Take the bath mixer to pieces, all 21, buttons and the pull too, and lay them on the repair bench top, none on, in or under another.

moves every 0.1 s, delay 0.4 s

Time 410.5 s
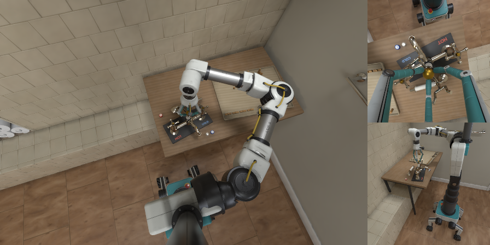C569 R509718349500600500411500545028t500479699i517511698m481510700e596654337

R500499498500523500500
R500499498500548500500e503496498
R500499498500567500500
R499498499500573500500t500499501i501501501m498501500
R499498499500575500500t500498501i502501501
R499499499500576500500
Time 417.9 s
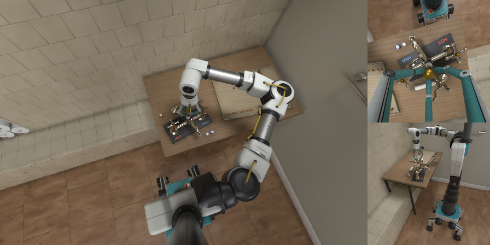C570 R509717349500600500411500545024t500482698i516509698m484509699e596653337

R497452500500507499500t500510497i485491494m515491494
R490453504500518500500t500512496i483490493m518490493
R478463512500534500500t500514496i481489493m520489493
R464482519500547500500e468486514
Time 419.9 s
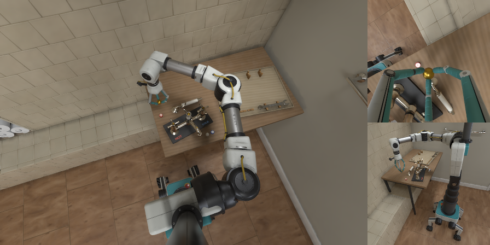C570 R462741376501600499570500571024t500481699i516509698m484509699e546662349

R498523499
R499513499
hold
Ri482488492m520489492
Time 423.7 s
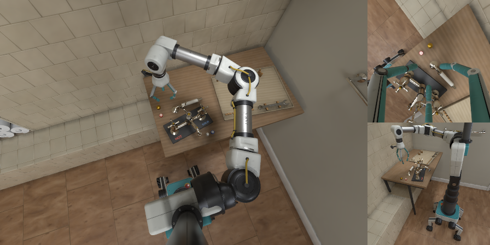C570 R480706368499600501573500568065t500461700i534519699m466520699e566645348

R551499471499488499500
R538502478499490499500
R525502485499492499500
R512501491
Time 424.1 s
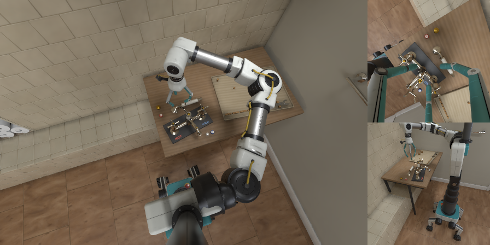C569 R500701357499600501563500578065t500461700i534519699m466520699e586645342

hold
hold
hold
R499499499500500500500
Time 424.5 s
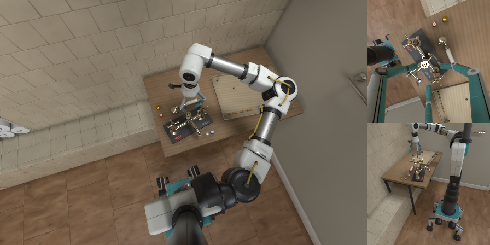C569 R510702352500600500554500584065t500461700i534519699m466520699e595646337

hold
R500503498500508500500e505498497
R502509497500523500500
R503521496500530500500
R502536496500525500500
R501544497500514500500
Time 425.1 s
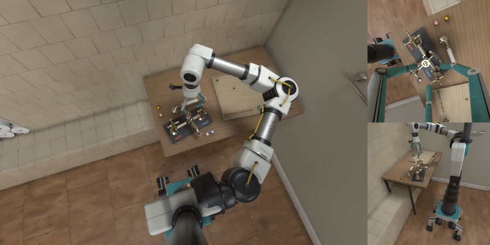C569 R510702351500600500554500584065t500461700i534519699m466520699e596646337

R500543498
R500533499
R499523499
R499514499t500506500i495497500m504497500
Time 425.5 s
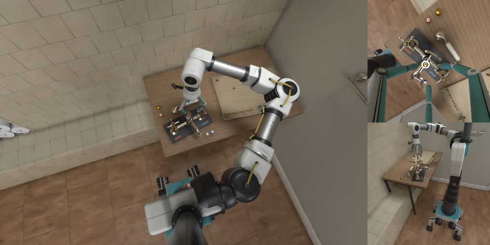C569 R511710351500600500575500566065t500461700i534519699m466520699e598650337

Rt500512500i490495500m509494500
Rt500513500i490494500m510494500
Rt500502500i490494500m510494500
Rt500499499i490494500m510494500
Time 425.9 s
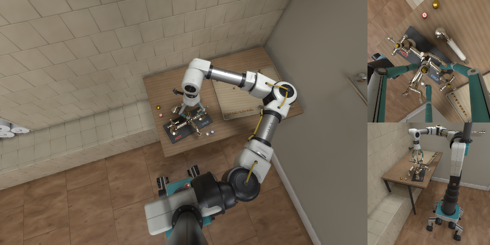C569 R511721351500600499577500564065t500461700i534519699m466520699e598654336

Ri490494500m510494500
Rt500506499i498499499m501500499
R500499499t500512498i495497497m504498497
Rt500518496i489494495m511494495
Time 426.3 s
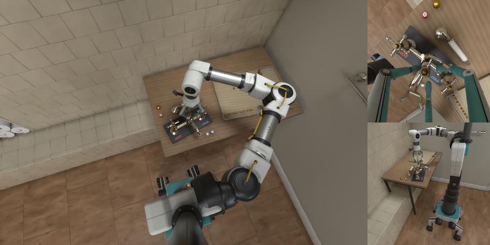C569 R511723351500600500577500564041t500469700i521512700m478512699e598654336

Rt500520495i485492494m515491494
Ri489494495m510494496
Rt500521495i489492495m510493496
R501496500t500520495
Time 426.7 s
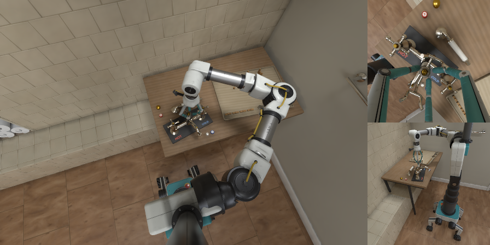C569 R511723351500600500577500564028t500470699i513507697m485508697e598654336

R501492500i490492496
R501484500
R501474500501500500500
R499468504501507500500
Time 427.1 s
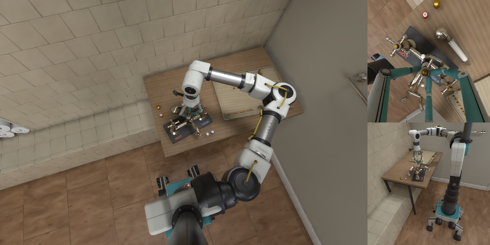C569 R511723351500600499577500564021t500472699i509506696m490506696e599654336

R492469509500520500500i489488494m510490495
R483478521500535500500e481489510
R472493534500547500500e471493515
R465507544501552500500e463498518
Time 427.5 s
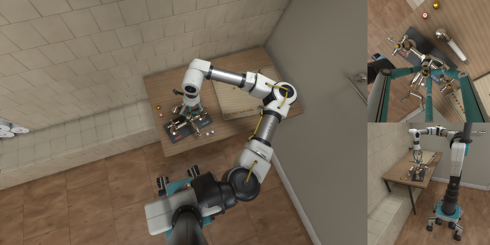C569 R512718351500600500577500564021t500474699i509508697m490508696e599652336

R462519548501553500500
R462527547501551500500
R464534546501549500500
R466539543501547500500
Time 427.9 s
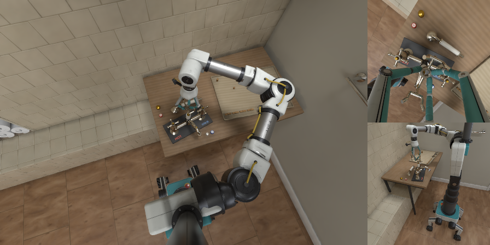C569 R505712359500600500596500529021t500474699i509508697m490508696e589649341

R468544541502545500500i490487494m510489495
R471548537502542500500
R474552533502539500500
R479557527502535501500
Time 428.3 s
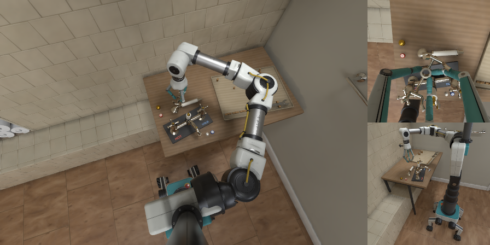C570 R494721375500600499596499471021t500474699i509508697m490508696e575653346

R484560520502531501500
R490557512501524501500
R495550506501515500500
R498538502
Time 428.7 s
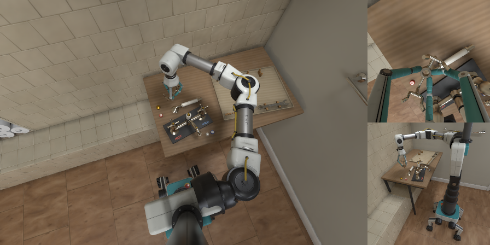C570 R484738387501600499571499429021t500474699i510507697m490508696e562661348

R499526499
R500514499
R500506498501500501500
hold
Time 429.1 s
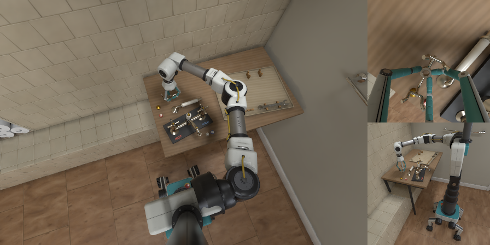C570 R481756392500600499550499413021t500474699i510507697m490508696e557670348

hold
hold
Rt500514497i493490496m507491497
R499498499t500505499i497497499m502497499
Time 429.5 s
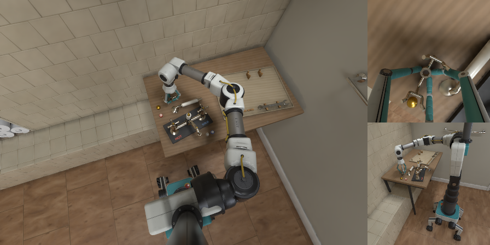C570 R481762392500600500549500413021t500474699i510507697m490508696e557672347

Rt500499500i501500500m499500500
Rt500499500i501501500m499501500
Rt500499500i502501500m499501500
Rt500498500i502501500m498501500
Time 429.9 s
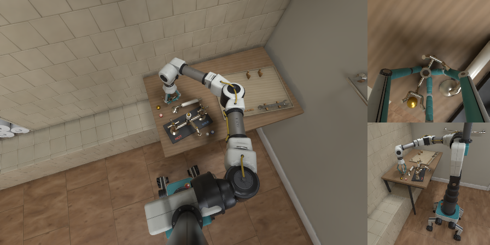C570 R481762392500600500549500413022t500473699i510508697m490508697e557672347

Rt500495500i507503501m493503501
Rt500489500i516508502m484508502
Rt500492500i516508502m484508502
Rt500497500i512506501
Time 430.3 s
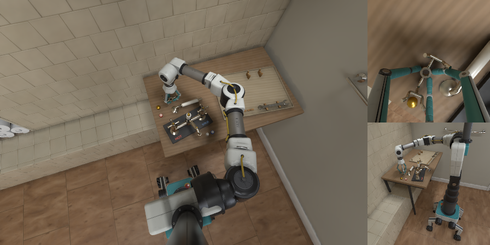C570 R481762392500600500549500413027t500471699i512509697m488509697e557672347

Rt500502500m495502501
hold
hold
Rm499500500
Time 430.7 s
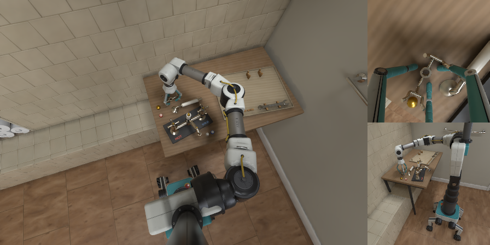C570 R481762392500600500549500413058t500461699i529517699m471518699e557672347

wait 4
R499497499
R499491499
R499481499
R500464498
R500450498t500503500i498499500m503498500
R502442496t500505500i496497500m504497500
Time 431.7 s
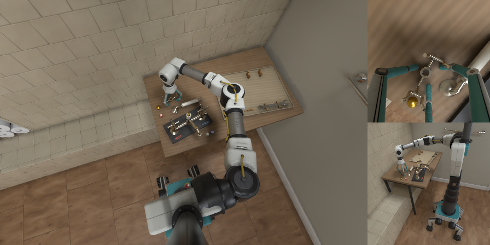C570 R481762392500600500549500413060t500463699i531518699m468518700e557672348

R504441492t500505500m505497500e510470502
R512445480t500505500i496497500m505498500
R519450468t500505500i496498500m504498500
R526456457t500504499i495497499m506497499
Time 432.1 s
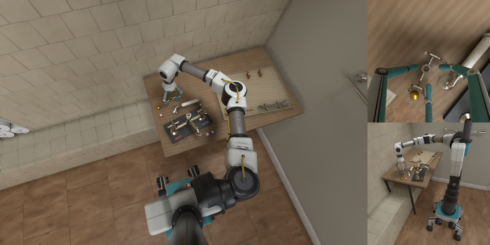C570 R481750392499600500549501413057t500465699i530518699m470517700e559665348

R530460451t500512497i485491496m516491495
R532464448t500500501i500500501m499500500
R534468446m495503502
R534471445t500494501
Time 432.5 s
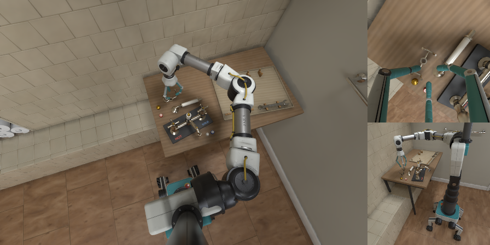C570 R485733385499600501549501413044t500472699i525514699m476514700e569657348

R534474445t500499500
R531478449m499500500
R527482455
R520490466
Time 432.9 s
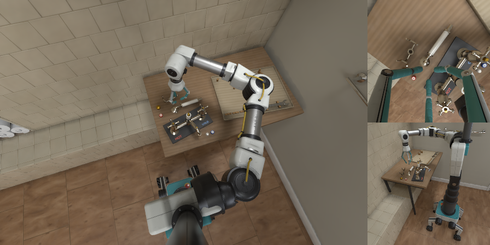C570 R496721369499600501549502413040t500473700i523513700m478513700e584652343

R513496477
R506499487
hold
hold
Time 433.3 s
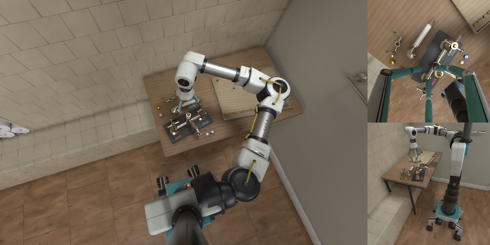C569 R506714353499600501549501413042t500473700i524514700m476514700e594651338

hold
hold
R499505499
R499511499e504502498
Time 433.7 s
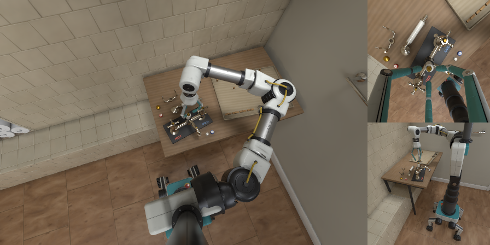C569 R509714349500600500549501413042t500473700i524514700m476514700e596651337

R499521499
R500528499
R500528498
R500524498
R499517499
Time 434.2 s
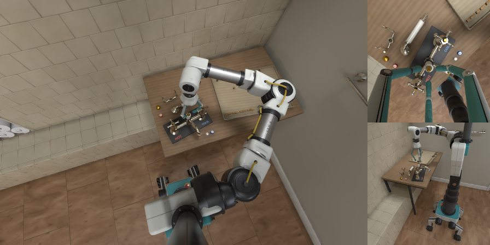C569 R509716349500600500549500413042t500473700i524514700m476514700e596651337

R499512499
R499507499
hold
hold
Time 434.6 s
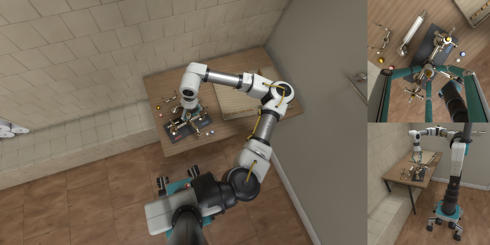C570 R509725348500600500549500413042t500473700i524514700m476514700e596655337

Rt500503500i497498500m503498500
Rt500509500i495497500m508496500
Rt500506500i495497500m505497500
Rt500506500i495497500m505497500
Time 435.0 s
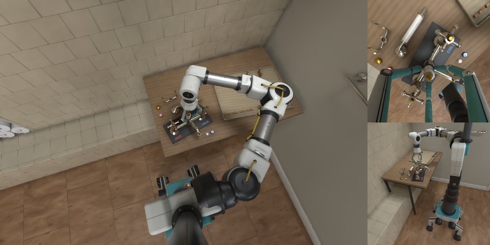C569 R509728349500600500549500413042t500473700i524514700m476514700e596656337

Rt500504500i495497500m504498500
Rt500506498i494496498m507496498
Rt500511496i487493495m513493495
Rt500513495i484491493m516491493
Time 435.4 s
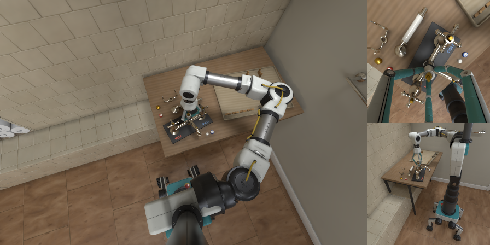C569 R509728349500600500549500413028t500480700i519511700m482510700e596656337

R499498499t500511497i487492495m513493495
R499494499m513492495
R499489499
R500479499
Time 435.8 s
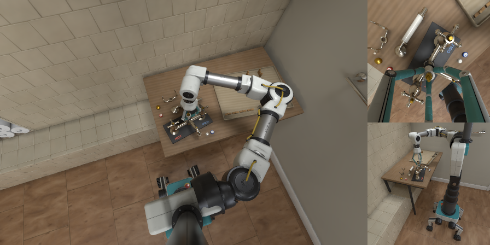C569 R509728349500600500549500413023t500483699i516510699m485509699e596656337

R500470498
R499458498
R499452498
R498455494500502499500
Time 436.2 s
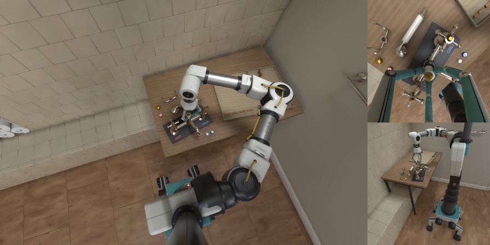C570 R509726349500600500549500413023t500483699i516510699m485509699e596655337

R499467488500505499500
R498489476500508499500e501493499
R498510466500511500500e506501497
R497529458500513500500
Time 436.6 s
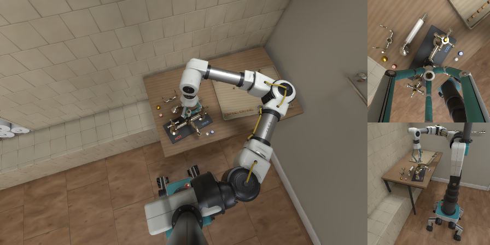C569 R509715349499600500549501413023t500483699i516510699m485508699e596651337

R497541456499513500500
R497549457499512500500t500511496i487491495
R497553460499511500500
R497555463500510500500
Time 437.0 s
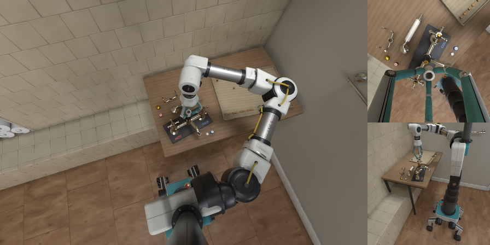C569 R508710341500600501541501409023t500483699i516510699m485508699e596648338

R498557467500510500500i486490495m514492495e498526501
R498559474500509500500
R499558481500507501500
R499551488500505501500t500513496i483489493m515490494
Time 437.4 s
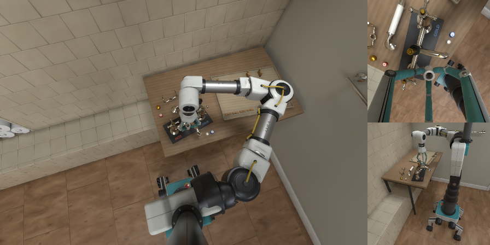C569 R508726328500600500527500404022t500483699i516509699m485509699e594656338

R499542494t500515495i481488492m517489492
R499529498500501500500i480488492m518488492
R499518499t500510497i487491495m512492495
R500509499
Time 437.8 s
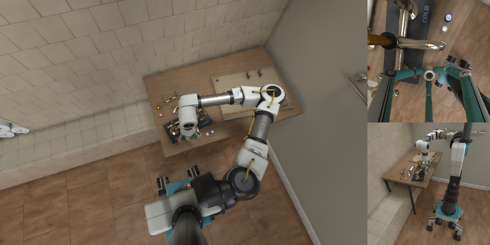C569 R507746319500600500518500402022t500483699i516509699m486509699e593665339

hold
hold
hold
hold
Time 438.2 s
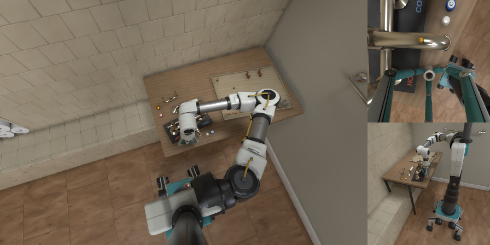C569 R507756319500600500516500401022t500483699i516509699m486508699e592670338

Rt500505499i493495498m506496498
Rt500501500i500500501m500500501
Rt500499500i501501500m499500500
Rt500498500i501501500m499501500
Ri501501499m499501499
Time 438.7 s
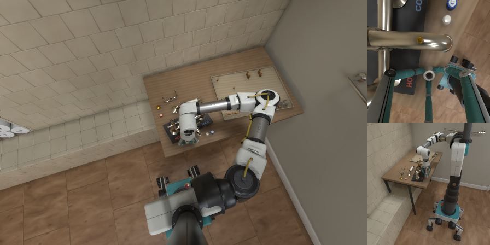C569 R507757319500600500517500401023t500482699i516509699m485508699e592670338

Rt500498500i502501500m498501500
Rt500495500i504502500m495503500
hold
Rm496502500
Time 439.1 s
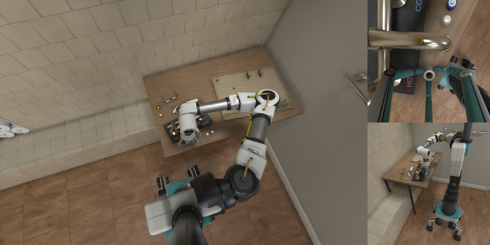C569 R507757319500600500517500401027t500480699i518511700m484510699e592670338

Rt500499500
Rt500499500
hold
R499494499
